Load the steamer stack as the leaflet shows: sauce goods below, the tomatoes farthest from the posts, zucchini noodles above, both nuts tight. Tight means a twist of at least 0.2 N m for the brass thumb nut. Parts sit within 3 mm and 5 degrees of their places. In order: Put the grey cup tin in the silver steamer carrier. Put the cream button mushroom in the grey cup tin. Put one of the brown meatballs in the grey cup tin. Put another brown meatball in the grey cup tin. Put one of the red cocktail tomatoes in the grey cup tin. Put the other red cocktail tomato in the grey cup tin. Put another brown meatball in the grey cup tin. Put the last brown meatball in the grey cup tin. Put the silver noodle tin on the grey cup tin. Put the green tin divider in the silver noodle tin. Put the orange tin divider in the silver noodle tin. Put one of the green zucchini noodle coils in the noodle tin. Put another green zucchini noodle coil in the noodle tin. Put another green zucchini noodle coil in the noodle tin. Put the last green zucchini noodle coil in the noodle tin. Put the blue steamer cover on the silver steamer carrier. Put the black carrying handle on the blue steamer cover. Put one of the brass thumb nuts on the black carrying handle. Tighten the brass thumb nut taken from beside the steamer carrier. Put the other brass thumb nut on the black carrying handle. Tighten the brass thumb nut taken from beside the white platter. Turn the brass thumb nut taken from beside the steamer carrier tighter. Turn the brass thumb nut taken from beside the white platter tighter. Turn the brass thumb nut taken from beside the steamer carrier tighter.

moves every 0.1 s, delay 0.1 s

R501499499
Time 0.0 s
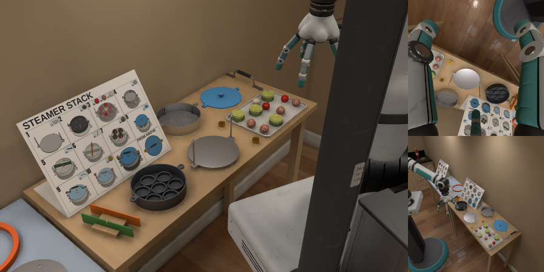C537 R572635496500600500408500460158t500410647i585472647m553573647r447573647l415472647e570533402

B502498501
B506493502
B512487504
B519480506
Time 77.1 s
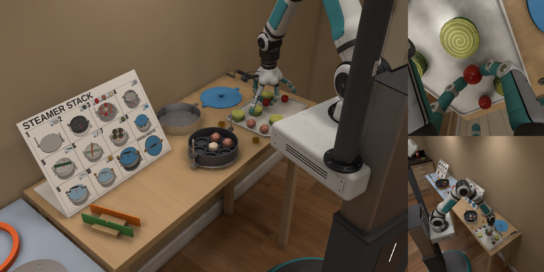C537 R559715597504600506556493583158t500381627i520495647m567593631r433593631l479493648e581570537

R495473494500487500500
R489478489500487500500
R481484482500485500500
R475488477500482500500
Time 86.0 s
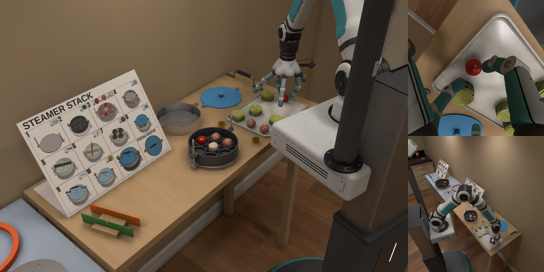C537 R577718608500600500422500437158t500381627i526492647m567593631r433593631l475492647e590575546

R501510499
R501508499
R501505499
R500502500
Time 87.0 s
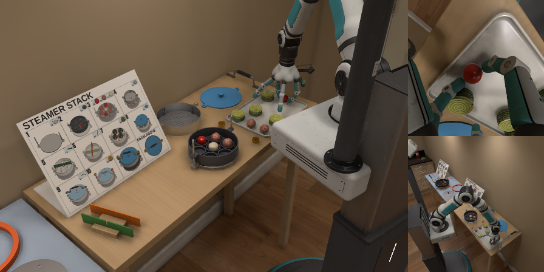C537 R577723608500600500422500437158t500381627i523493647m567593631r433593631l477492647e590578549

Ri496501499l503501499
Ri494501499l505501498
Ri492501498l507502497
Ri491500498l508502497
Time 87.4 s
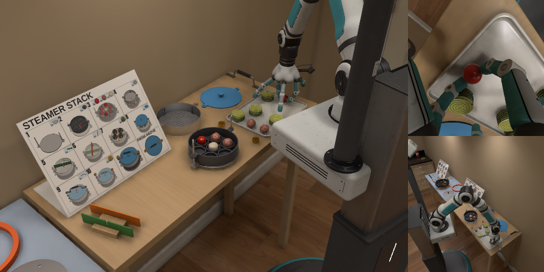C537 R577722608500600500422500437158t500381627i521494648m567593631r433593631l479494647e590578549

Ri490500497l510502496
Ri489500495l511501495
Rl512500494
hold
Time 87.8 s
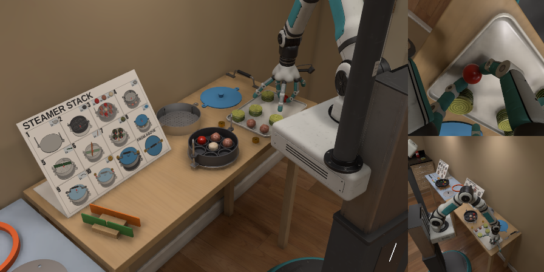C537 R577722608500600500422500437158t500381627i520494648m567593631r433593631l479494647e590578549

hold
R498492496
R495483492500499500500
R491475485500495500500
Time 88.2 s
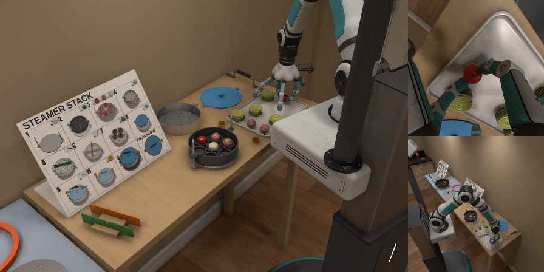C537 R576719606500600500423500437158t500381627i521493648m567593631r433593631l480494647e590575546

R488470479500490500500
R484466473500485500500
R481465470500483500500
R479469467500482500500
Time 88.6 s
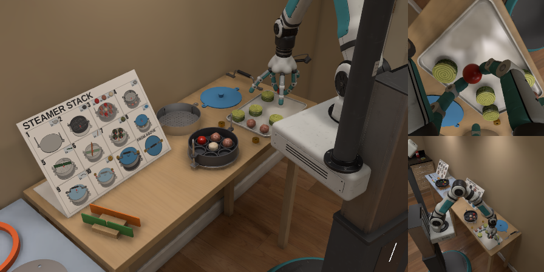C537 R569705595500600500437500422158t500381627i521493648m567593631r433593631l480494647e589565532

R478474466500482500500
R478480466499482500500
R478484466499482500500
R478488466499482501500
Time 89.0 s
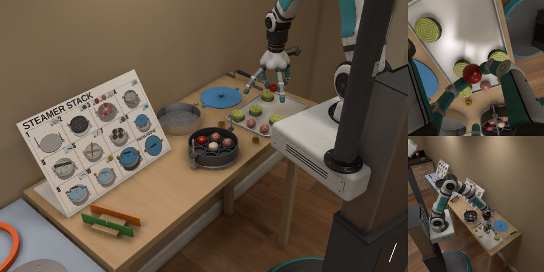C537 R559696580501600501461501408158t500381627i521493648m567593631r433593631l480494647e588558518

R478491465499482501500
R478494465499482500500
R478496465500482500500
R478498465500482501500
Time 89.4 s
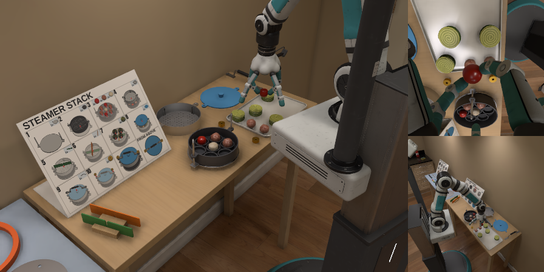C537 R548693565501600501488501401158t500381627i521493648m567593631r433593631l480494647e588555509

R478500465499482501500
R478501465499482500500
R478503465499482500500
R477505465499482501500
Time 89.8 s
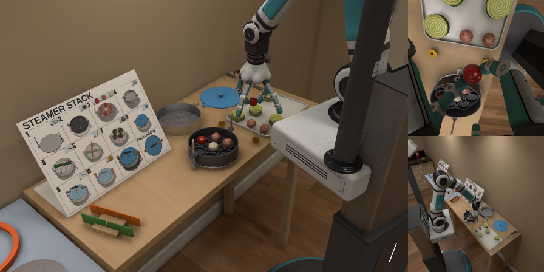C537 R538694549501600501516500401158t500381627i521493648m567593631r433593631l480494647e586554503

R477508464499482501500
R477511464500482501500
R478515464500483501500
R478519466499483501500
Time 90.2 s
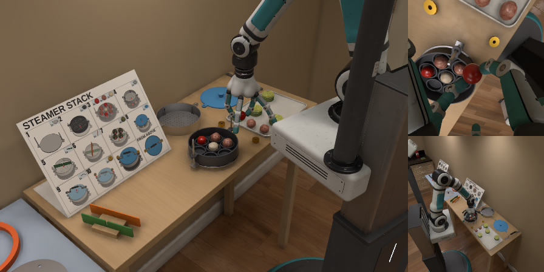C537 R527699533500600501542501409158t500381627i521493648m567593631r433593631l480494647e580555501

R480522468499484500500
R482522473499486500500
R485521477499489501500
R489519482499493501500
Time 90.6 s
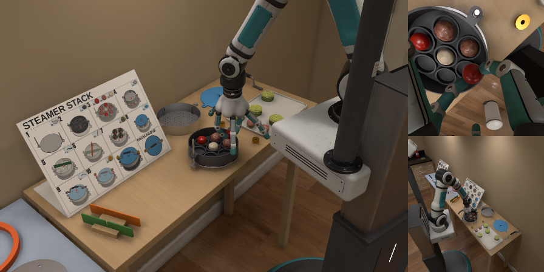C537 R519709521501600500560500420158t500381627i521493648m567593631r433593631l480494647e568559501

R493516487500496501500
R496512492
R498509496
R500504498
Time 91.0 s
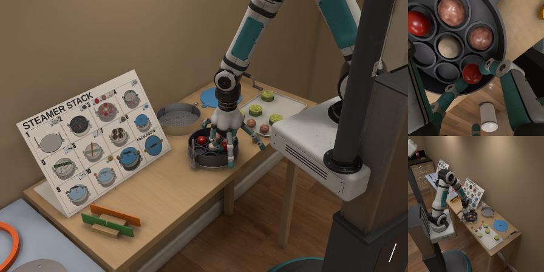C537 R516715517500600500563500423158t500381627i521493648m567593631r433593631l480494647e562562501

hold
R501499500
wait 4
R502499500
hold
hold
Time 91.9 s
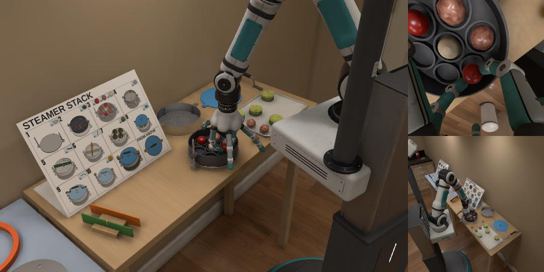C537 R516715517500600500563500423158t500381627i521493648m567593631r433593631l480494647e562563501

hold
R501502500
R502504500
R502505500
R502505500
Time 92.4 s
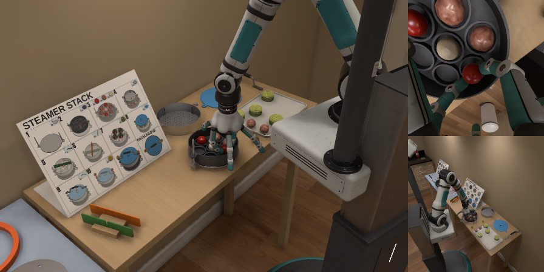C537 R517717517500600500563500423158t500381627i521493648m567593631r433593631l480494647e560563501

R501504500
R501502500
hold
hold
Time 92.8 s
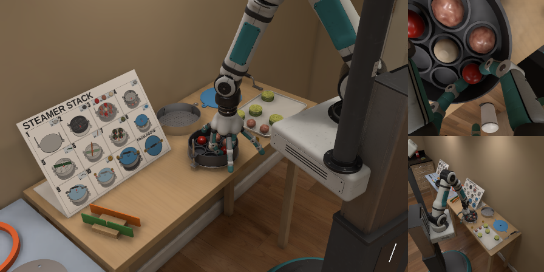C537 R517719517500600500563500423158t500381627i521493648m567593631r433593631l480494647e559564502

Ri503499500l495498500
Ri504499500
Ri506498500l494498499
Ri504499500l495499500
Ri501500499l498499500
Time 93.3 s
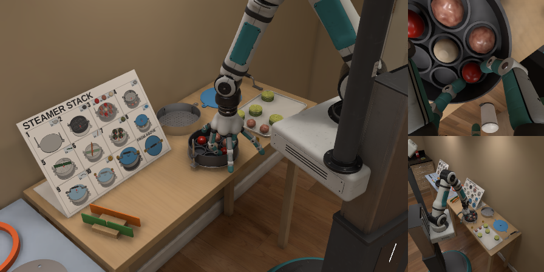C537 R517719517500600500563500423158t500381627i525492648m567593631r433593631l475492646e559564502

Rl500500501
hold
hold
Rl501500500
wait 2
R503493502
R506486505
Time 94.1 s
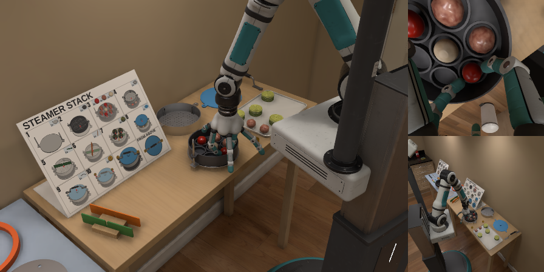C537 R517718517500600500563500423158t500381627i525492647m567593631r433593631l475492647e560564502

R512481511500505500500
R519479517500510500500
R523480522500514500500
R525482525500517500500
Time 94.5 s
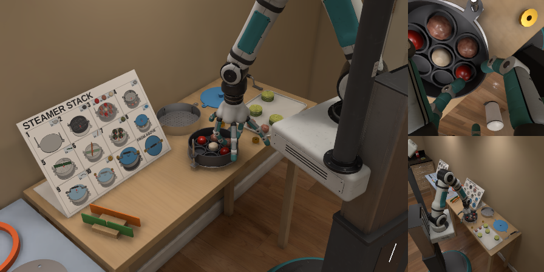C537 R524709524500600500552500415158t500381627i525492647m567593631r433593631l475492647e571559502

R526487526500519500500
R526491526500519500500
R526494526500519499500
R525496526500519499500
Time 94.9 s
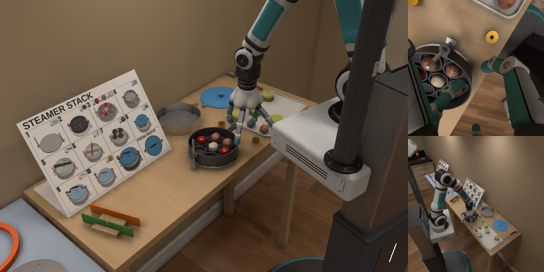C537 R535705536499600500525500403158t500381627i525492647m567593631r433593631l475492647e579556504

R526498526501518499500
R526499526501518500500
R526501526501518500500
R525504525500517499500
